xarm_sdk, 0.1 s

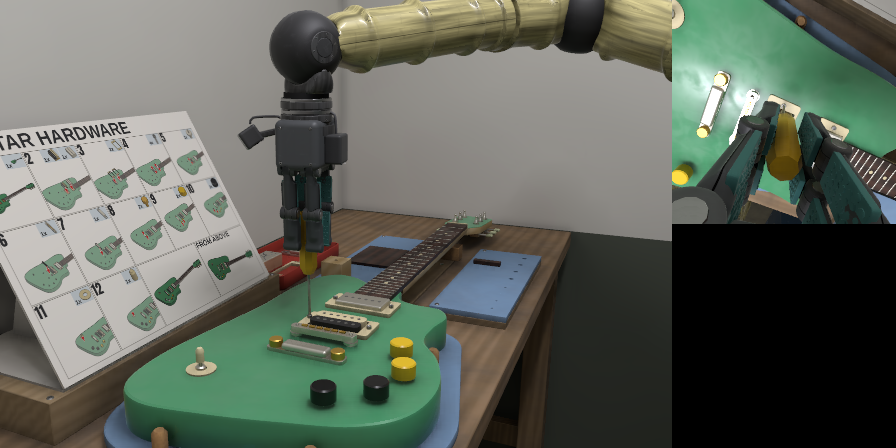R 769 -183 165, 0 0 -100, 3 -100 0, 20. Base. Camera 469 568 379, 32 -92 -24, -94 -33 0
arm.set_servo_cartesian([769.0, -182.7, 165.3, -179.9, -0.2, 1.7])
arm.set_gripper_position(151)
base.move(0.0, 0.0, 0.0)

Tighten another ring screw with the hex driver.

arm.set_servo_cartesian([768.0, -182.6, 165.0, -179.9, -0.2, -8.8])
arm.set_gripper_position(0)
